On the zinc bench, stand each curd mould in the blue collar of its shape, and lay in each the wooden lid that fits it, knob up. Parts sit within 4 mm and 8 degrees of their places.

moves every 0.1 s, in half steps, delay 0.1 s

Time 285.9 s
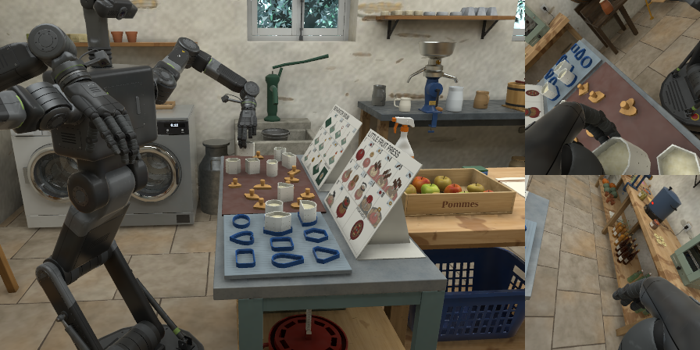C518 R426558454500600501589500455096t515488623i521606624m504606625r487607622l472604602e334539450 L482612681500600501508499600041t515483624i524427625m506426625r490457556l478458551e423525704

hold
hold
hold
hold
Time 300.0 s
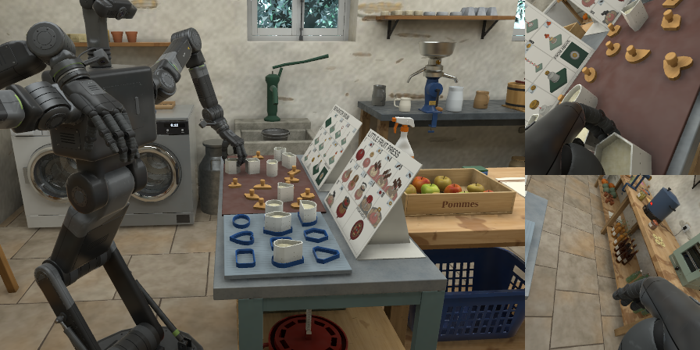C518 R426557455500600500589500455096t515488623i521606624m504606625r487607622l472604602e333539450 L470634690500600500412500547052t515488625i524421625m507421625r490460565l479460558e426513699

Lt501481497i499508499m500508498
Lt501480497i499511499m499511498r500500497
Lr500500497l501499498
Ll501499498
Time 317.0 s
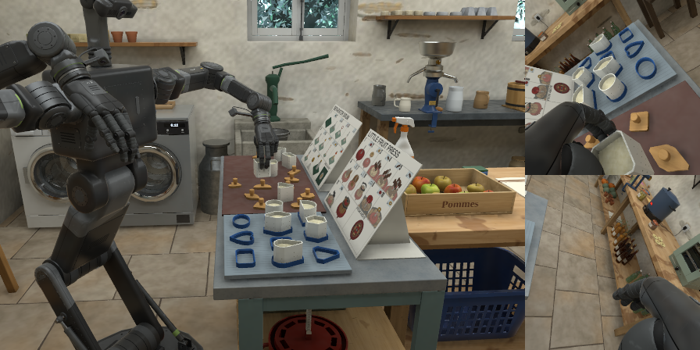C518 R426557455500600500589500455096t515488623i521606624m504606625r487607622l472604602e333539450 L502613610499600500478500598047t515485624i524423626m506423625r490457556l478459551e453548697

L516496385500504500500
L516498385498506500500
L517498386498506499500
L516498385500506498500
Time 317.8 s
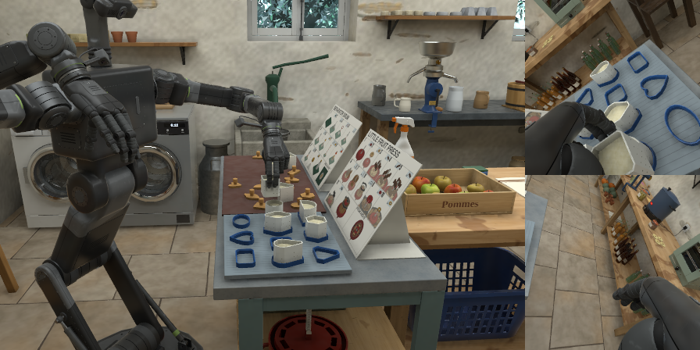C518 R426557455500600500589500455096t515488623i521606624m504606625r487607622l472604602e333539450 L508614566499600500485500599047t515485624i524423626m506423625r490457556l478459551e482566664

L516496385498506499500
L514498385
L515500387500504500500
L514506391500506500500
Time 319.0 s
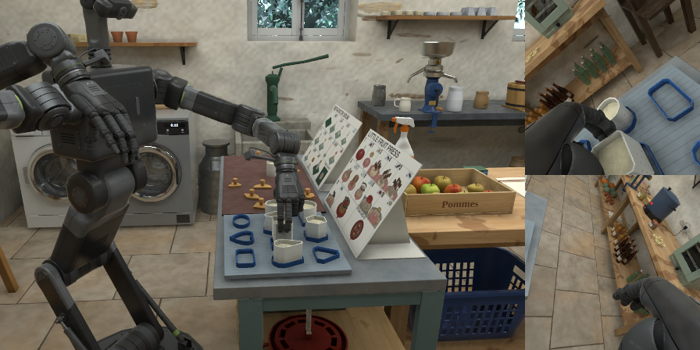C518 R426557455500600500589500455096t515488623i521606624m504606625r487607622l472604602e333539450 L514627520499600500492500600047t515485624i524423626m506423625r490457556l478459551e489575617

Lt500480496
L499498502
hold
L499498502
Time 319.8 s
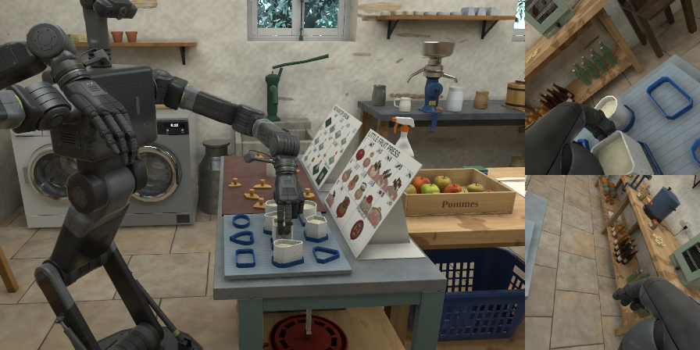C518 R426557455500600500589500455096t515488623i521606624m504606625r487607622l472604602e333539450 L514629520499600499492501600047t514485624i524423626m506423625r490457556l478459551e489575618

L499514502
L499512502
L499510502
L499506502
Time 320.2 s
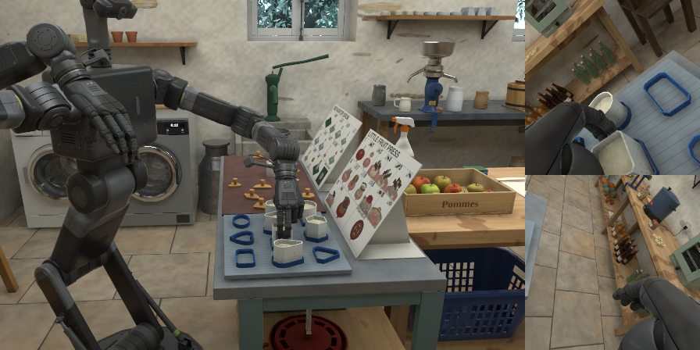C518 R426557455500600500589500455096t515488623i521606624m504606625r487607622l472604602e333539450 L514632520499600499492500600047t514485624i524423626m506423625r490457556l478459551e488577617

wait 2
L500500502t502485498i500508499m500508498
Lt501495500i500503500m500503500
Lt500501500i500499500m500499500
Lt499501500i500498500m500498500
Lt499501500i500498500m500498500
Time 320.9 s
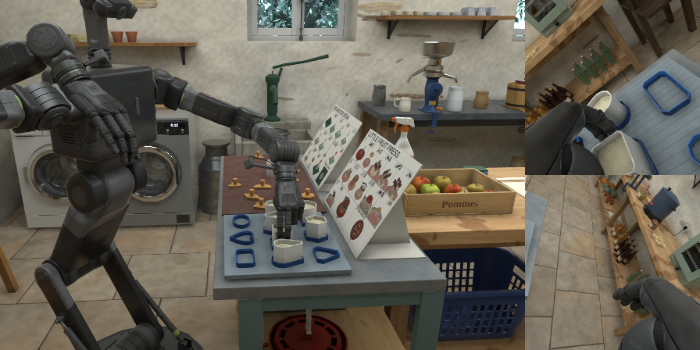C518 R426557455500600500589500455096t515488623i521606624m504606625r487607622l472604602e333539450 L514632520499600499492501600050t514487624i524422626m506422626r490457556l478459551e488577617

Lt500502500i500498500m500498500
Lt500503500i500497500m500497500
hold
L499494502i500496500m500497500r500502504l500501504
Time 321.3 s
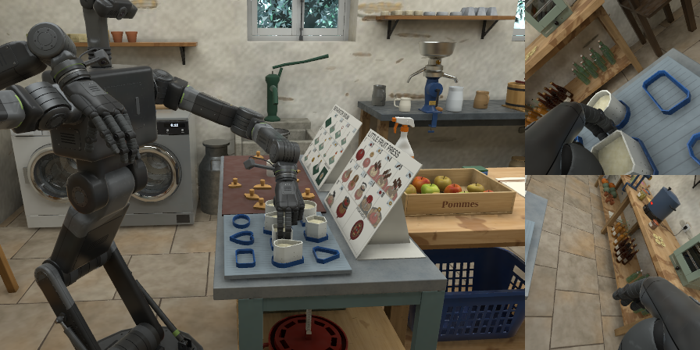C518 R426557455500600500589500455096t515488623i521606624m504606625r487607622l472604602e333539450 L514633520499600499492500600056t514490624i524419626m506419626r490457556l478459551e488577617

L499476502t501501500m500497500l500501503
L500456508r500502507l501502506
L502444531500494500500r500500504l500500503
L505442559500486500500t500501500i500499500m500499500r500500504l500500503
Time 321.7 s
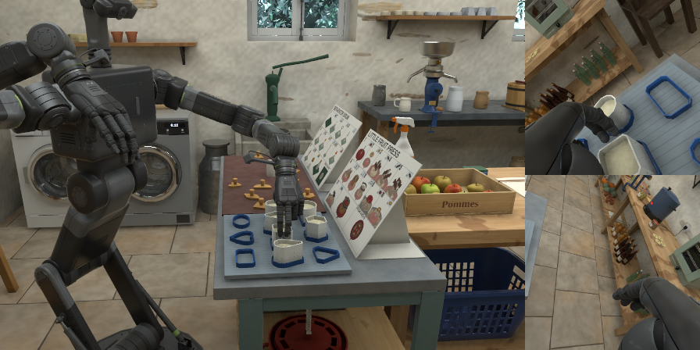C518 R426558455500600500589500455096t515488623i521606624m504606625r487607622l472604602e333539450 L514624523499600499489501599059t515491624i524416626m506416626r490459563l478460557e489574620

L507454587500478500500l500500502
L510470605500474500500r500500502e500480605
L508486613500472502500r500500502e492484607
L507492616500470502500l501500501e482486610
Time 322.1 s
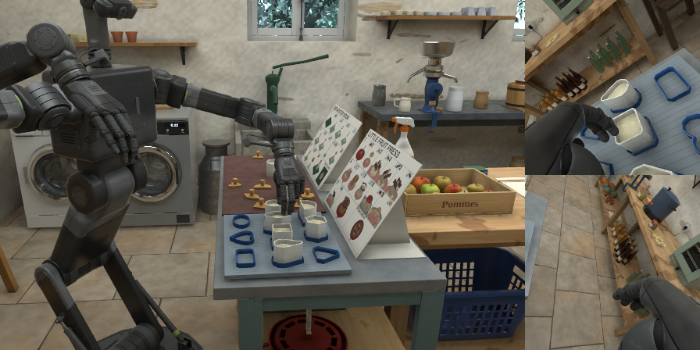C518 R426557455500600500589500455096t515488623i521606624m504606625r487607622l472604602e333539450 L516619544499600499471501596061t515491624i524416626m506415625r490459565l478460558e489570640

L504498614500470502500r500501501e475488603
L507498616500470500500
L505500616500472500500
L502500615502472500500
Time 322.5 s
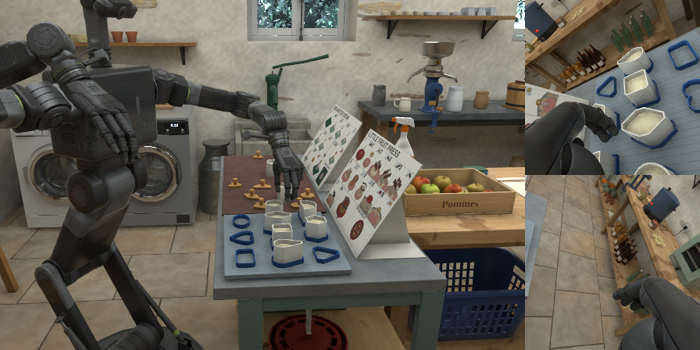C518 R426557455500600500589500455096t515488623i521606624m504606625r487607622l472604602e333539450 L517619565500600499454501589061t515491624i524416626m506415625r490460566l479460559e483568662

L502498615502470501500
L504498613500470502500
L502500615500470500500
L500500614502472500500
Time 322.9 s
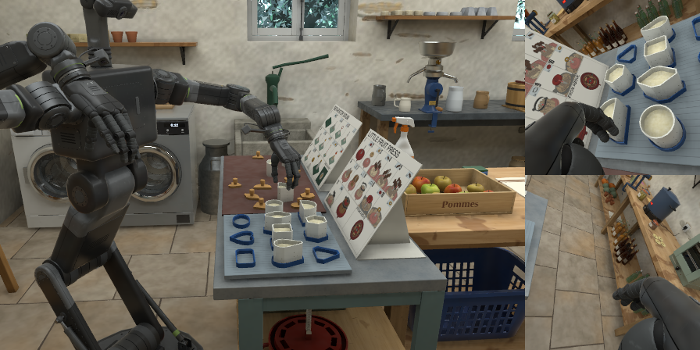C518 R426557455500600500589500455096t515488623i521606624m504606625r487607622l472604602e333539450 L517619591500600499434501575061t515491624i524416626m506415625r490460566l479460559e472563680

L498498614502472500500
L498498616500470500500
L498500614500470502500
L498500614500470502500
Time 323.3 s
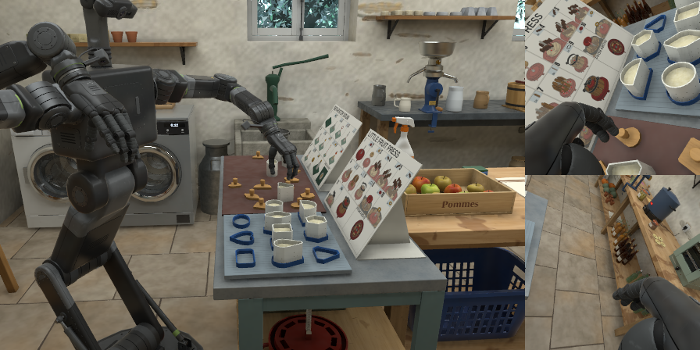C518 R426557455500600500589500455096t515488623i521606624m504606625r487607622l472604602e333539450 L517619612500600499421501562061t515491624i524416626m506415625r490460566l479460559e459554693

L495500613500472500500
L493500611502472500500
L493498613502470501500e436454531
L493500613500470502500e438458524
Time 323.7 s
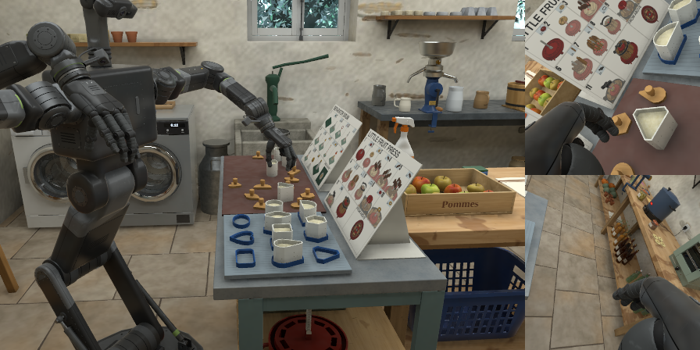C518 R426557455500600500589500455096t515488623i521606624m504606625r487607622l472604602e333539450 L516619635500600500410500544061t515491624i524416626m506415625r490460566l479460559e445543701

L493498611500470500500e439460520
L492500614500472500500e444460514
L489500612500472500500
L489500612502472500500
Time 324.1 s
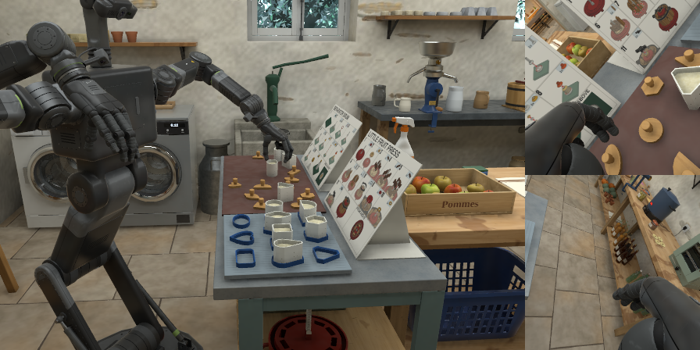C518 R426557455500600500589500455096t515488623i521606624m504606625r487607622l472604602e333539450 L514619661500600499403501523061t515491624i524416626m506415625r490460566l479460559e433535704

L490502606502472501500
L492504597500474502500
L491508581500478500500
L492512566500482500500
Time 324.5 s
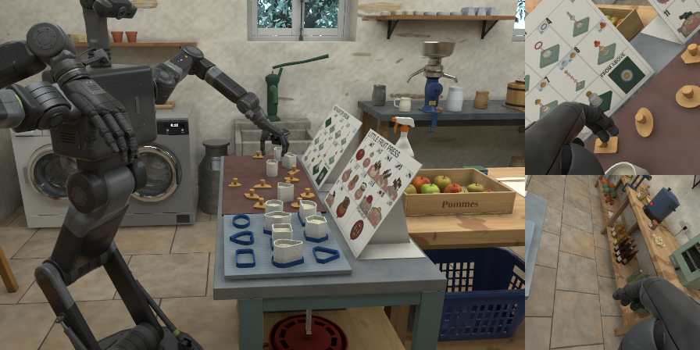C518 R426557455500600500589500455096t515488623i521606624m504606625r487607622l472604602e333539450 L512620678500600499400500507061t515491624i524416626m506415625r490460566l479460559e426529705

L497520538502490500500
L500526515
L501518498
L501506498
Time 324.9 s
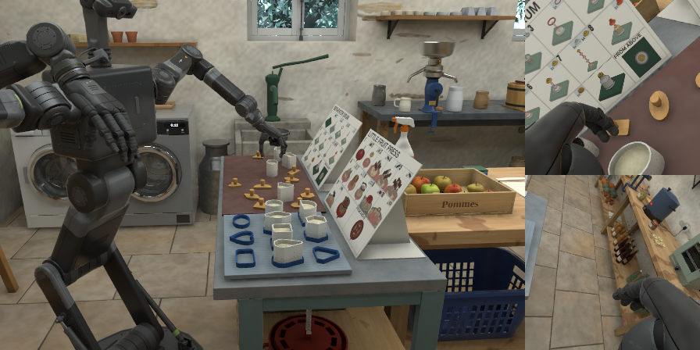C518 R426557455500600500589500455096t515488623i521606624m504606625r487607622l472604602e333539450 L511624684500600500400500503061t515491624i524416626m506415625r490460566l479460559e426531705

hold
hold
L501506498
L503516495
L503526495
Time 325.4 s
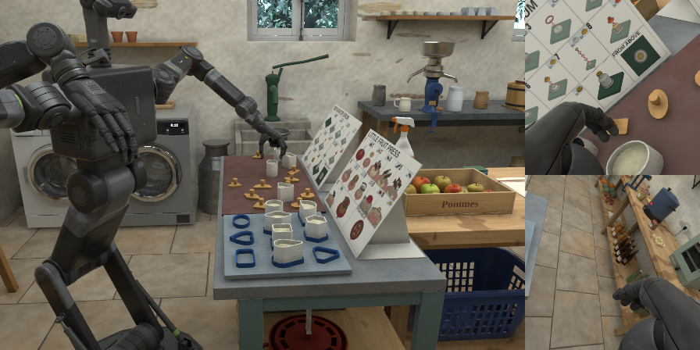C518 R426557455500600500589500455096t515488623i521606624m504606625r487607622l472604602e333539450 L511626683500600500400500503061t515491624i524416626m506415625r490460566l479460559e427532705

L503530495t500497500i500502500m500503500
L501532498t500492500i500507500m500509500
L501528498t500488500i500511500m500512500
L500522500t500489500i500512500m500512500
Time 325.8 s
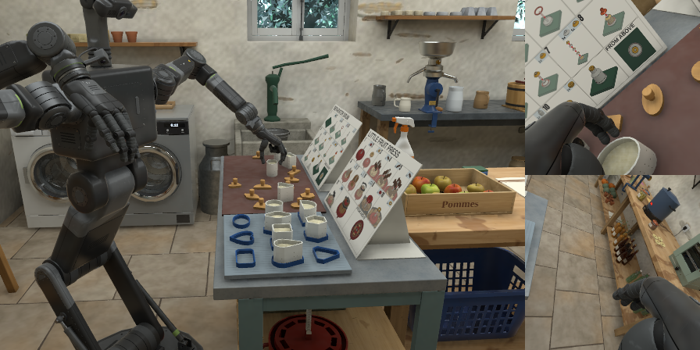C518 R426557455500600500589500455096t515488623i521606624m504606625r487607622l472604602e333539450 L511632683500600500400500503047t515484625i524422626m506423626r490460566l479460559e429535705

L501514498t500490500i500513500m500509500
L500508498t501499499i499503499m500502499
Lt502490498i499504498m500504498r500500498l500500499
Lt502482496i498507498m500507497r500500497l500500497
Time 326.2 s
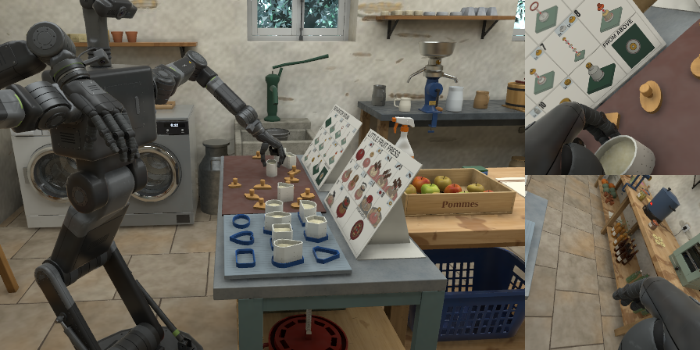C518 R426557455500600500589500455096t515488623i521606624m504606625r487607622l472604602e333539450 L511634683501600500400501503041t515483624i524427626m506427625r490460566l479460559e430536705

Lt502480496i499509498m500508497r500500497
Lt502480496i499510498m499509497r500500497l501500498
Lr500500497l501499498
Lr500500497l501499498
L502500500m500509498r500500497l500500498
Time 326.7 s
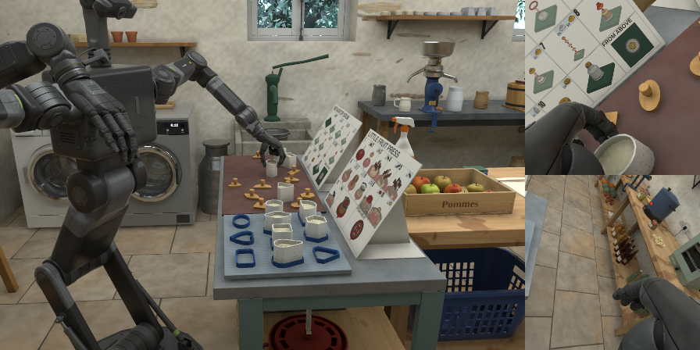C518 R426557455500600500589500455096t515488623i521606624m504606625r487607622l472604602e333539450 L511634683501600500400501503040t514482624i524427625m506427625r490460561l479460555e430536705

L502488500r500500497l500500498
L502470500
L501446498500498500500r500499498l500499498e479472499
L499430496e473466499
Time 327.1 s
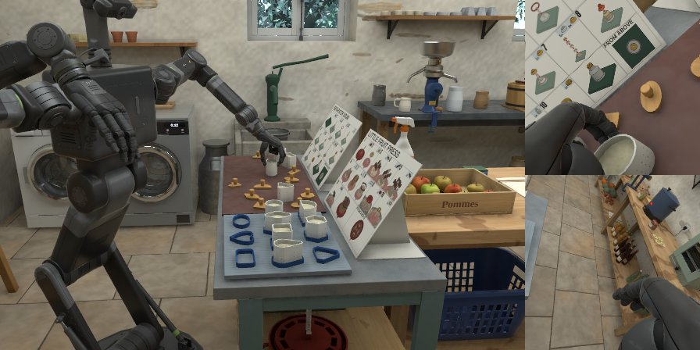C518 R426557456500600500589500455096t515488623i521606624m504606625r487607622l472604602e333539450 L511630683500600500400500503040t515482624i524427625m506427625r491460558l479460553e428533705

L500430498e473468499
L501440498r499499499l500499499
L501466498
hold
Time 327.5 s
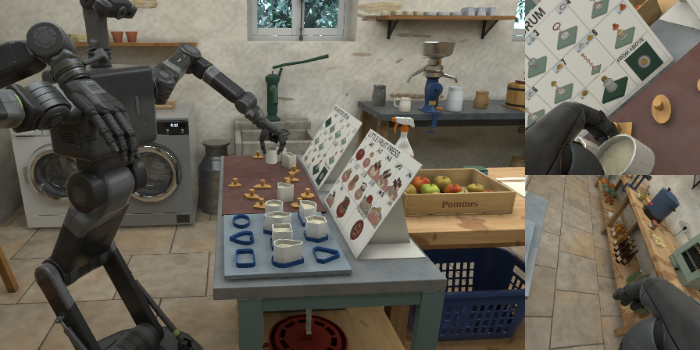C518 R426557455500600500589500455096t515488623i521606624m504606625r487607622l472604602e333539450 L511617683500600500400500502040t515482624i524427625m506427625r490459557l478458551e424528705

L502498500r500498499
hold
hold
L499494488500508500500
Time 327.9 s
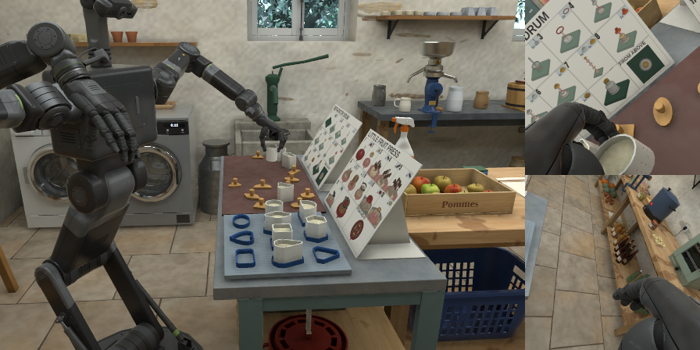C518 R426557455500600500589500455096t515488623i521606624m504606625r487607622l472604602e333539450 L511617683500600500400500502040t515482624i524427625m506427625r490457556l478458551e424528705

R501500498 L496492476500516500500
L493488465500524500500
L493488454500530500500
L491488447500536500500
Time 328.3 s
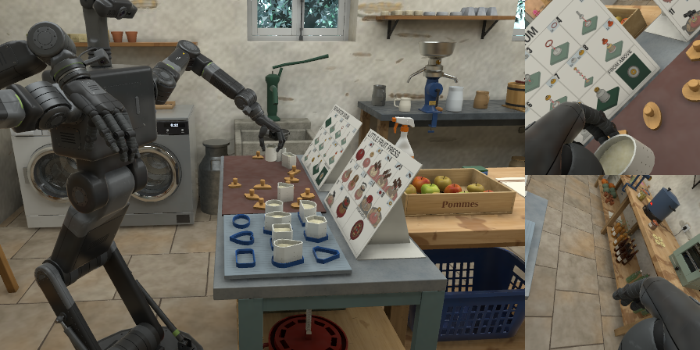C518 R426557456500600500589500455096t515488623i521606624m504606625r487607622l472604602e333539450 L509615676500600500402500520040t515482624i524427625m506427625r490457556l478458551e424525704

L489488441500540500500
L489488441500540500500
L489490441500540500500
L489494441500540500500
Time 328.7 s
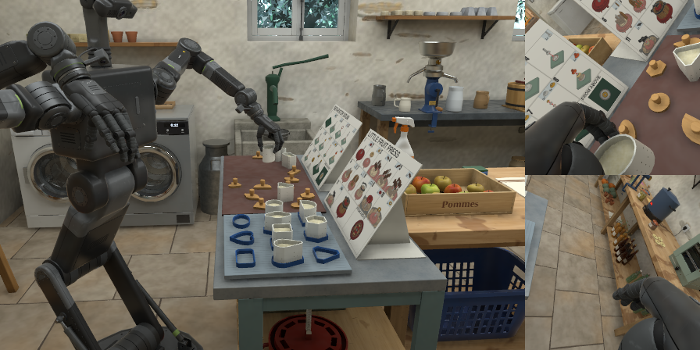C518 R426557455500600500589500455096t515488623i521606624m504606625r487607622l472604602e333539450 L507614665500600500410500544040t515482624i524427625m506427625r490457556l478458551e425525704

L489496441500540500500
L489496441500540500500
L490496443500540502500
L488498443500540502500
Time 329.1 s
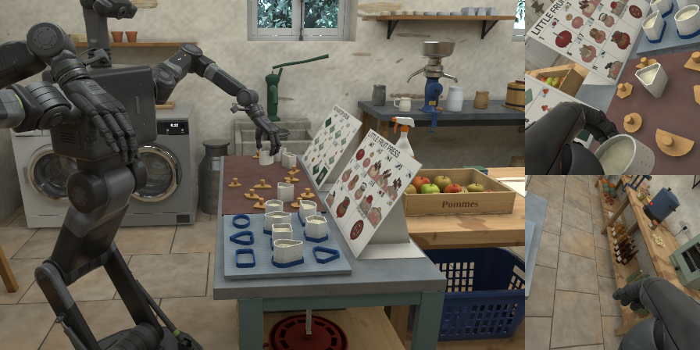C518 R426557455500600500589500455096t515488623i521606624m504606625r487607622l472604602e333539450 L505613654500600500426500567040t515482624i524427625m506427625r490457556l478458551e428530705

L490500443500540500500
L490498443498540500500
L489498441498540500500
L489498441500540500500
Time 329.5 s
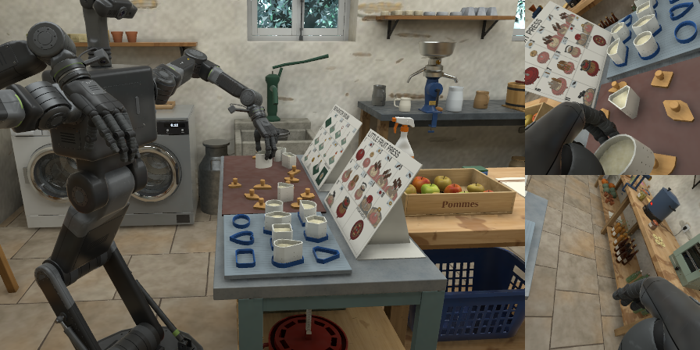C518 R426557455500600500589500455096t515488623i521606624m504606625r487607622l472604602e333539450 L502613642500600500448500585040t515482624i524427625m506427625r490457556l478458551e433535704

L490500443500540500500
L490498443500538500500
L490498443500538500500
L488498443500540500500
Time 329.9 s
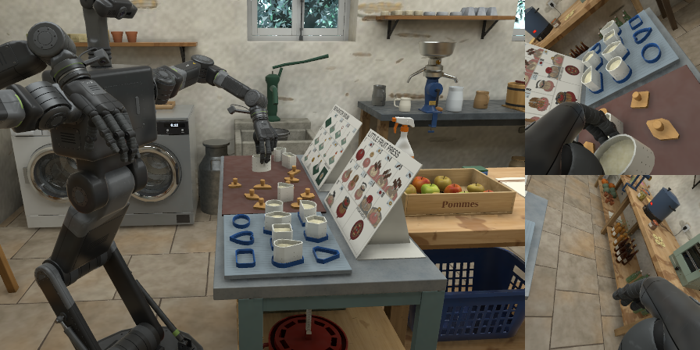C518 R426557455500600500589500455096t515488623i521606624m504606625r487607622l472604602e333539450 L500613631500600500473500596040t515482624i524427625m506427625r490457556l478458551e441541702

L488498443500540500500
L488498443500538500500
L490498443500538500500
L490498443498540500500
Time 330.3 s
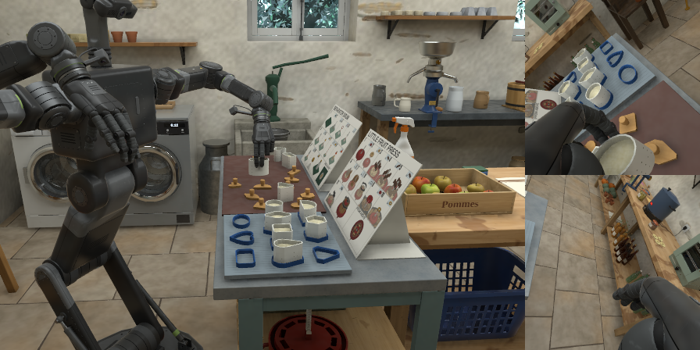C518 R426557455500600500589500455096t515488623i521606624m504606625r487607622l472604602e333539450 L497613618501600500505500600040t515482624i524427625m506427625r490457556l478458551e450547699

L490498443498540500500
L488498443500538500500
L488498443500538500500
L488498443500540500500
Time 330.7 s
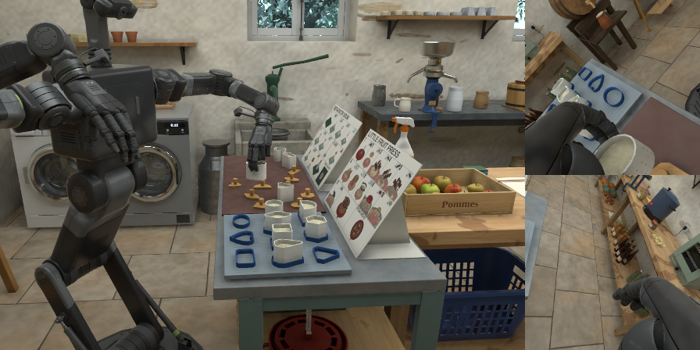C518 R426557455500600500589500455096t515488623i521606624m504606625r487607622l472604602e333539450 L495613608500600499529501596040t515482624i524427625m506427625r490457556l478458551e460553692

L488500443500540500500
L488498443500540500500e555522447
L488498445500538500500e552522444
L488498443500540500500e549522442
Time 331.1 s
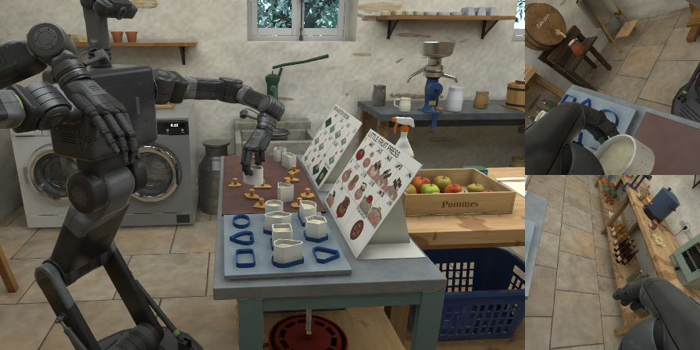C518 R426557455500600500589500455096t515488623i521606624m504606625r487607622l472604602e333539450 L492613596500600499554501584040t515482624i524427625m506427625r490457556l478458551e471559682

L486498444500540500500
L488498443500540500500
L488498445500538500500
L488500443500538500500
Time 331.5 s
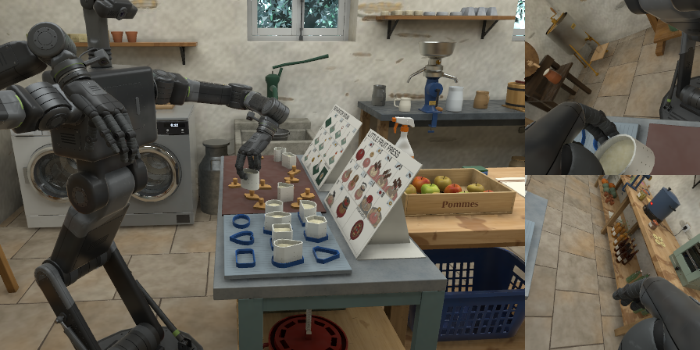C518 R426557455500600500589500455096t515488623i521606624m504606625r487607622l472604602e333539450 L490613585500600499576501565040t515482624i524427625m506427625r490457556l478458551e480563668

L488500445500540500500
L486502446500540500500
L486504446500540500500
L486508446500538500500
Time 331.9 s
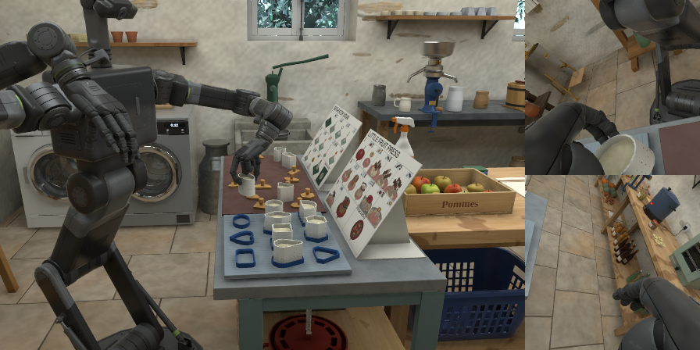C518 R426557455500600500589500455096t515488623i521606624m504606625r487607622l472604602e333539450 L487614573499600499591501541040t515482624i524427625m506427625r490457556l478458551e487567652

L486510446500538498500e521504418
L487516448500538498500
L488522453500534500500
L490534461500528500500
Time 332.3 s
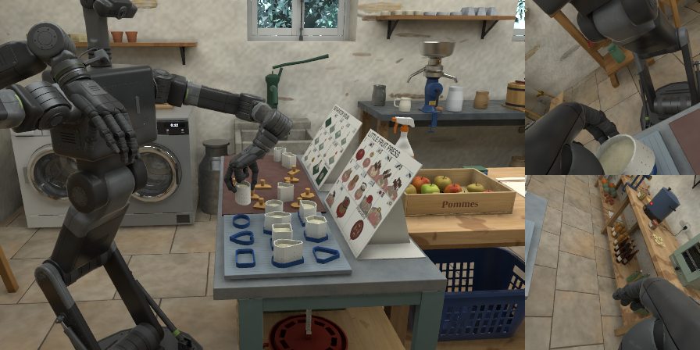C518 R426557455500600500589500455096t515488623i521606624m504606625r487607622l472604602e333539450 L485618562499600500599501516040t515482624i524427625m506427625r490457556l478458551e490569636

L493540471500522500500
L496540484500514500500
L499534496
L499520502
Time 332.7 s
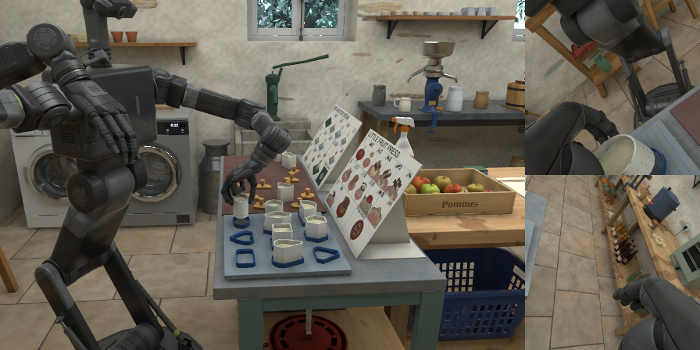C518 R426558455500600500589500455096t515488623i521606624m504606625r487607622l472604602e333539450 L484627558499600500600501505040t515482624i524427625m506427625r490457556l478458551e490573628

L499506502
Lt501480496
hold
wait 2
L499498504
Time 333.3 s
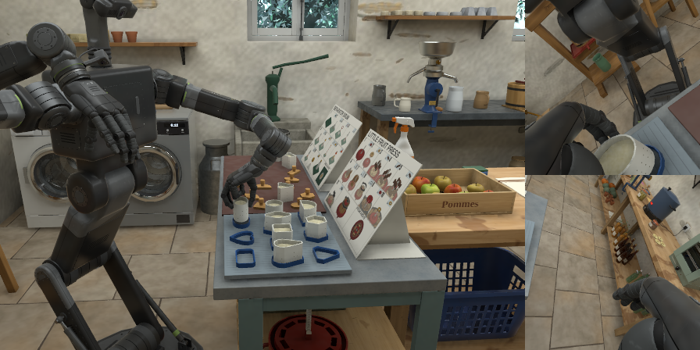C518 R426557455500600500589500455096t515488623i521606624m504606625r487607622l472604602e333539450 L484627557499600500600501505040t514482624i524427625m506427625r490457556l478458551e490573628

L498498507
L498498507
hold
hold
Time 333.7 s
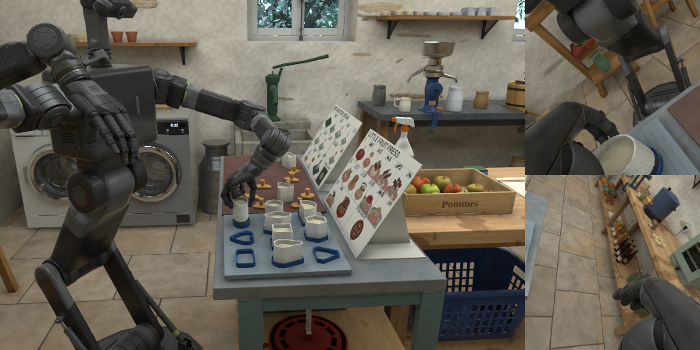C518 R426557455500600500589500455096t515488623i521606624m504606625r487607622l472604602e333539450 L484627558499600500600501506040t514482624i524427625m506427625r490457556l478458551e490573629

L500500502
L502502501498500500500
L500508502
L500512502
L499516504
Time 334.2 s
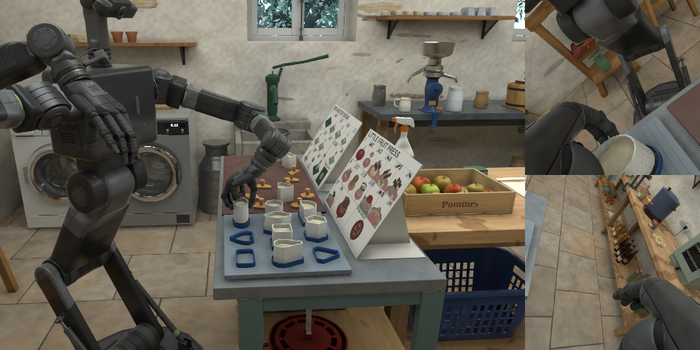C518 R426557455500600500589500455096t515488623i521606624m504606625r487607622l472604602e333539450 L484629558499600499600501506040t514482624i524427625m506427625r490457556l478458551e489574629

L501514504
L500512502
L499508502
L499504502
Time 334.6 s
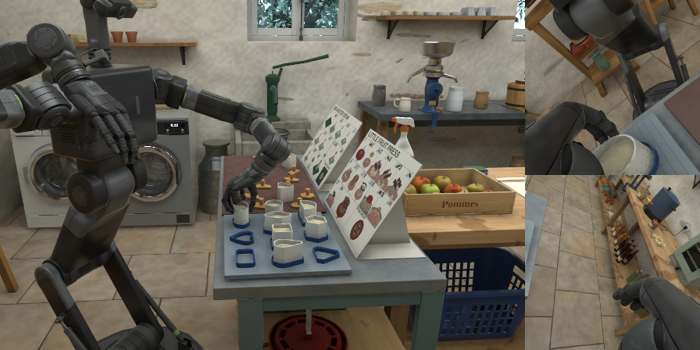C518 R426557455500600500589500455096t515488623i521606624m504606625r487607622l472604602e333539450 L484632558499600499600501506040t514482624i524427625m506427625r490457556l478458551e489575629

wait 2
L500500502t501490499i499505500m500505499
Lt500499500i500500501m500501500
Lt500501500i500499500m500499500
Lt500501500i500499499m500498500
Lt500502500i500498499m500498500
Lt500503500i500497500m500497500
Lm500498500
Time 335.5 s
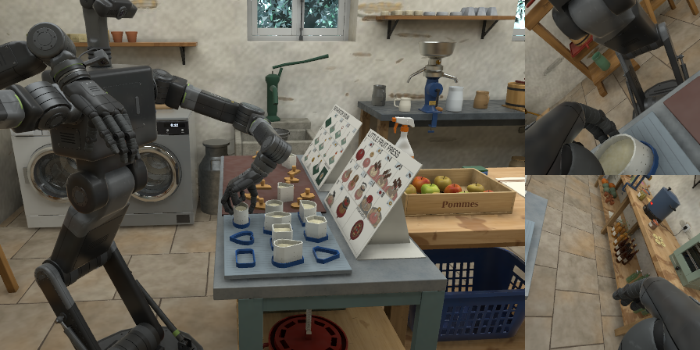C518 R426557455500600500589500455096t515488623i521606624m504606625r487607622l472604602e333539450 L484632558499600499600501506045t514485624i524424625m506424626r490457556l478458551e489576629

Lt501500500i500498500m500498500r500501502l500501501
L499482504t500501500i500496500m500496500r500502506l501502505e505486505
L500452508500496500500t500501500r500501505l500501503
L506436525500482500500t500504500i500495500m500495500r500501503l500502505
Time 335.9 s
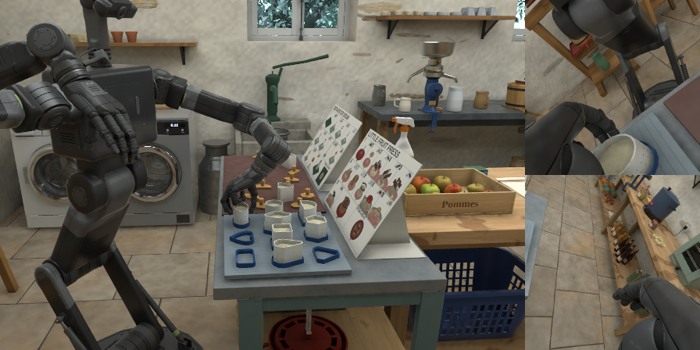C518 R426558455500600500589500455096t515488623i521606624m504606625r487607622l472604602e333539450 L484630558499600499600501506051t515486624i524420625m506421626r490459560l479460554e490573630

L515442552500460500500t500505500i500495500m500495500r500500502l500501504
L522462577500440500500r500500502
L524476589500432500500r500500502
L525486591500428500500m500499500r500500502l501500501e461476632
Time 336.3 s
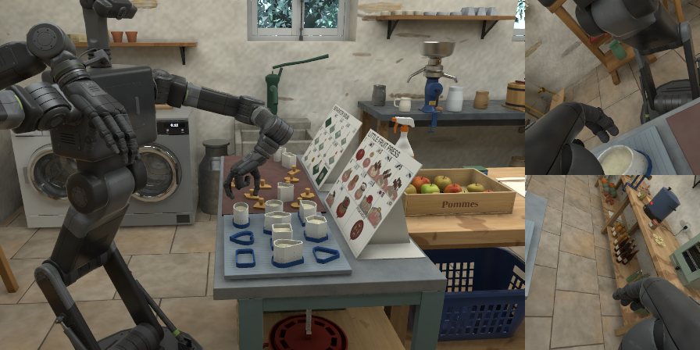C518 R426557455500600500589500455096t515488623i521606624m504606625r487607622l472604602e333539450 L487620569500600499593500536061t515491624i524415625m506415626r490459563l478461558e487569651

L524492589500428500500r500500502l501500501e450472628
L524496589498428500500r500500502e440472620
L524498589498428500500e431470612
L523498589500428500500r500501501e427460603
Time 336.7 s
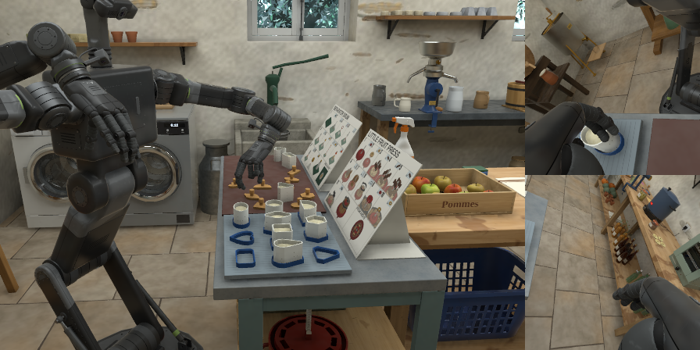C518 R426557455500600500589500455096t515488623i521606624m504606625r487607622l472604602e333539450 L493619589501600499558501581062t515492624i524415625m506415626r490459565l479461559e475563675

L523498589500428500500
L523500589500428500500
L523500589500428500500
L522498587500428500500
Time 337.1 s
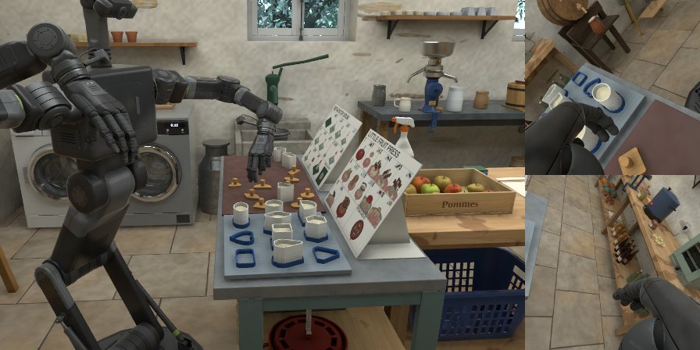C518 R426557455500600500589500455096t515488623i521606624m504606625r487607622l472604602e333539450 L498619608501600499511500599062t515492624i524415625m506415626r490460566l479461559e459554692

L523498589500428500500
L523500589500428500500
L520500588500428500500
L520500588500428500500
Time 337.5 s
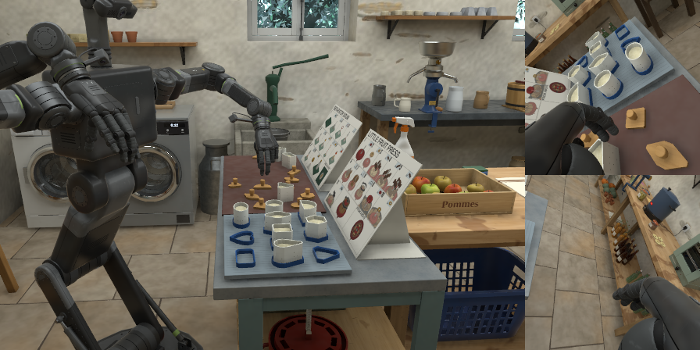C518 R426557455500600500589500455096t515488623i521606624m504606625r487607622l472604602e333539450 L502619626501600500460501592062t515492624i524415625m506415626r490460566l479461559e445543701

L520498588500428500500e446462516
L520500588500428502500
L520498586500428500500
L521500590500426500500
